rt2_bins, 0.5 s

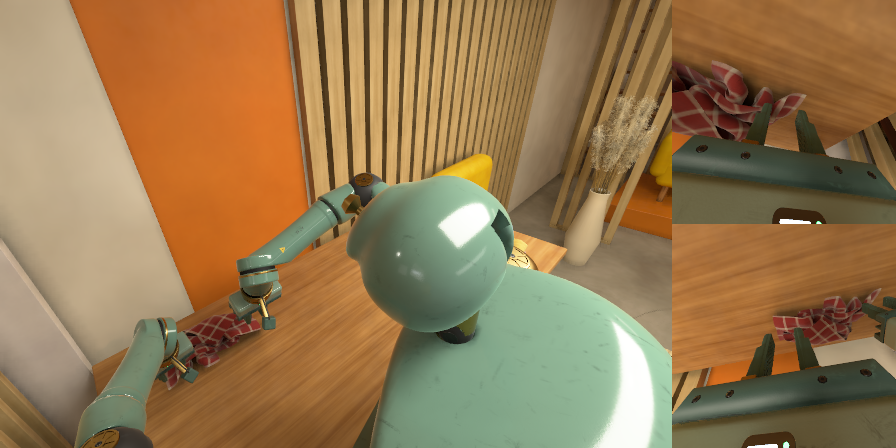R 592 -83 905, 41 -10 -91, 25 97 0, 28. L 724 95 803, 39 -10 -91, 18 98 -3, 34. Base. Camera 76 249 1477, 51 -70 -50, -83 -56 -6

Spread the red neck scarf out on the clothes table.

0 128 128 128 128 128 128 189 138 127 109 129 126 123 168 128 128 128
